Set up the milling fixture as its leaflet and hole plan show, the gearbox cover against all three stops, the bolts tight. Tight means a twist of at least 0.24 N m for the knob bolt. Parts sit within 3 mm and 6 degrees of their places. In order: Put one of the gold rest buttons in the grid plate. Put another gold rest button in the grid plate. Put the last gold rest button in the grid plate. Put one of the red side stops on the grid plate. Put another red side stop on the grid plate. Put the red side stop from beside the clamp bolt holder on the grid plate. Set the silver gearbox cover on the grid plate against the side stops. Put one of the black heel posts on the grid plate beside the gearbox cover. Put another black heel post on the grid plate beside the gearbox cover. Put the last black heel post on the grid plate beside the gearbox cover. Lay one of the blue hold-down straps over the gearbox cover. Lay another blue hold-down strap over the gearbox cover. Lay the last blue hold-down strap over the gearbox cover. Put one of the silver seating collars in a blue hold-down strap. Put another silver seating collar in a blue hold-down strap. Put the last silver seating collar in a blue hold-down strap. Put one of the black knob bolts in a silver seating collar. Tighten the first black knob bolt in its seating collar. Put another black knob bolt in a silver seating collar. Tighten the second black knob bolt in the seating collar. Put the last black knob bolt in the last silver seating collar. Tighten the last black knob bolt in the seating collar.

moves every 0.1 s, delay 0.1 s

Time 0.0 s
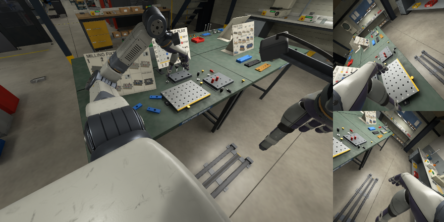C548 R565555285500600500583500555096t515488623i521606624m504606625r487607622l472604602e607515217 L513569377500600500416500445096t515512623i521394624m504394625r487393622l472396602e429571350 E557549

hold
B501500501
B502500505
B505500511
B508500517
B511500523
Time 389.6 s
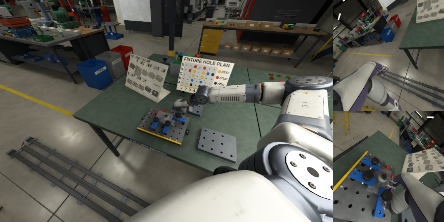C546 R518632368498600499415499552027t514525624i523567626m506568625r490543556l478541551e608554322 L356568254500600500548500412096t515512623i521394624m504394625r487393622l472396602e377571169 E472547

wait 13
Rt503522494i499487496m500489497
hold
hold
hold
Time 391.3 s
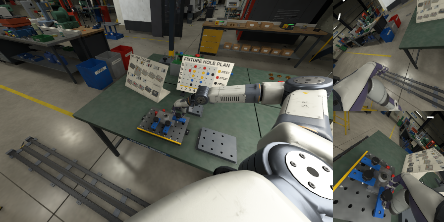C546 R518632368498600499415499552027t515525624i524567625m506568626r490543556l478541551e608554322 L356568254500600500548500412096t515512623i521394624m504394625r487393622l472396602e377571169 E472547

hold
Rt503520494i498489496m500490496
Rm500490497
R499500500500500499500t503519495i498489497
R498500501501501498500t503523493i498487496m500489496
R498501501500510498500t503526492i498486496m500487496
R498501500500523499500m500488496
R499501500500533499500t503525492
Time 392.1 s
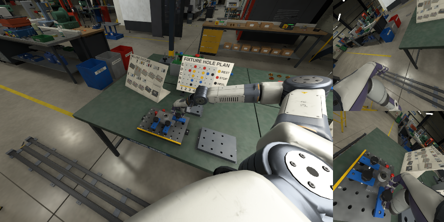C546 R518633368500600499419500559027t515525624i524567625m507568626r490543556l478541551e607554323 L356568254500600500548500412096t515512623i521394624m504394625r487393622l472396602e376571169 E472547

R499501500500540500500
R499501501500546500500t505524493i497488496m499489496
R499500501500552500500t505523493
R499500501500555500500
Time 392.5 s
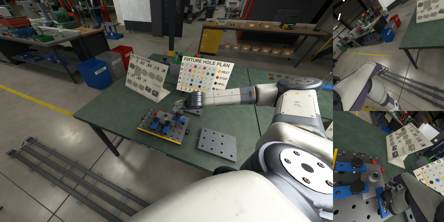C546 R518633368500600499460501592027t514525624i524566625m506568625r490543556l478541551e605556325 L356568254500600500548500412096t515512623i521394624m504394625r487393622l472396602e376571169 E472547

R499501500500557500500e460509529
R499500500500558499500
R499500500500558499500
R499500500500559499500t504525492e451511524
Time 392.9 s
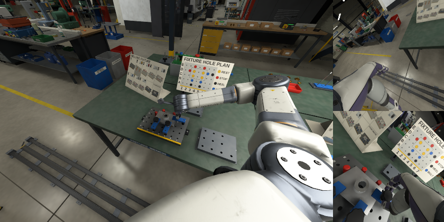C546 R518633368499600500533501595027t515525624i523567625m506567625r490543556l478541551e592560335 L356569254500600500548500412096t515512623i521394624m504394625r487393622l472396602e376571169 E472547

R499500500500558499500
R499500500500558499500
R498500500499548500500
R498500500499528500500
